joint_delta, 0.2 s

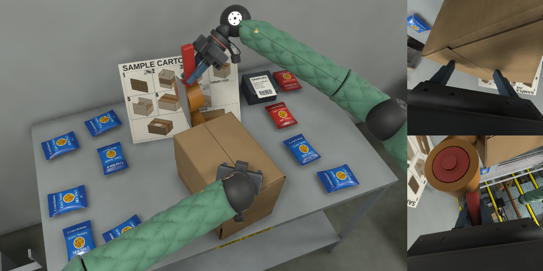R joints 83 13 -64 57 -63 80 129, 967 115 367, -20 78 -59, -98 -14 15, 22. L joints 86 52 -88 132 51 -59 53, 684 70 248, 58 -44 -69, 60 80 0, 88. Torso joints 631. Base. Camera 240 385 1110, 55 -25 -80, -39 -92 2

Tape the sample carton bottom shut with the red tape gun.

R504497500494507511511478 L498498497497502498499500 B500500500
